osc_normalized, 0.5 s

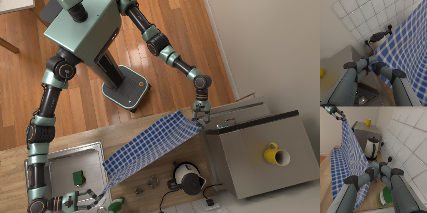R 526 -671 335, 77 50 -39, 61 -74 26, 0, tips 0 6 141, 12 3 147, -12 5 147. L 785 -115 319, 49 -77 -41, -84 -30 -45, 0, tips 0 2 144, 12 1 144, -12 -2 146. Camera 627 -266 1225, -9 14 -99, 85 52 0

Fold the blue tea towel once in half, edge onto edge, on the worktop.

[0.154, -0.069, -0.007, -0.059, -0.036, -0.111, 1.00, 0.000, 0.000, 0.000, 0.000, 0.000, 0.000, 0.000, 0.000, 0.000, 0.174, -0.088, 0.026, -0.058, -0.121, 0.141, 1.00, 0.000, 0.000, 0.000, 0.000, 0.000, 0.000, 0.000, 0.000, 0.000]
